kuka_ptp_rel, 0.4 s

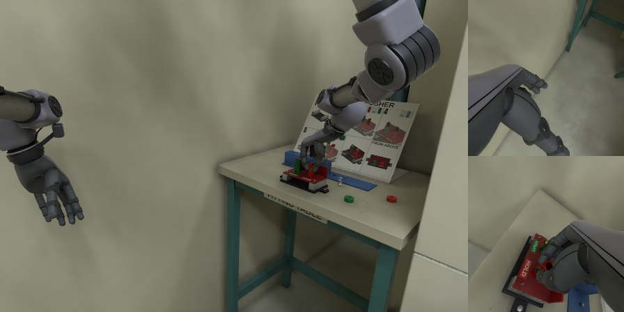R joints -14 34 86 59 -44 -43, 361 -435 932, -2 0 -100, 88 47 -2, 11, tips 15 35 123, 21 59 124, 5 62 125, -11 40 60, -27 37 55. L joints -39 6 114 21 -70 8, 128 231 934, -52 -32 -79, -84 1 54, 96, tips 15 12 123, 26 -105 124, 5 -106 125, -16 -106 122, -40 -102 103. Torso joints 730. Base. Camera -488 -38 1253, 94 -15 -30, -16 -99 1

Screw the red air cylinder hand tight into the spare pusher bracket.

R: PTP_REL {A1 -2.26, A2 -4.41, A3 2.18, A4 -19.50, A5 4.85, A6 25.55}
R: GRIP(0.0)
R: SET_thumb({thumb_x -0.3, thumb_y -2.7, thumb_z 3.0})
R: SET_index({index_x 0.9, index_y 0.9, index_z 0.8})
R: SET_middle({middle_x 0.0, middle_y 1.8, middle_z 1.9})
R: SET_ring({ring_x -0.1, ring_y 1.0, ring_z -3.3})
R: SET_little({little_x 0.0, little_y 1.0, little_z -2.0})
L: PTP_REL {A1 0.01, A2 -0.06, A3 -0.01, A4 -0.03, A5 -0.01, A6 -0.03}
